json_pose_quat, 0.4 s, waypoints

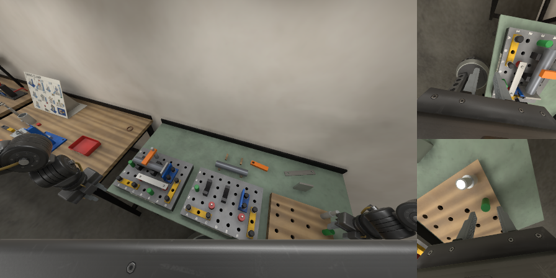R 192 -541 117, -1 0 -100, -58 -82 1, 46. L 310 449 227, 0 0 -100, 91 -42 0, 32. Base. Head 0 51. Camera 126 0 810, 63 0 -78, 0 -100 0
{"right": {"position": [0.192, -0.541, 0.117], "rotation": [0.002, 0.953, -0.304, -0.002], "gripper": 0.046}, "left": {"position": [0.310, 0.449, 0.227], "rotation": [0.001, 0.842, 0.539, 0.000], "gripper": 0.032}, "base": [0.000, 0.000, 0.000], "head": [0.001, 0.892]}

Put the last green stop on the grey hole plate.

{"right": {"position": [0.195, -0.540, 0.071], "rotation": [0.001, 0.953, -0.304, 0.003]}}
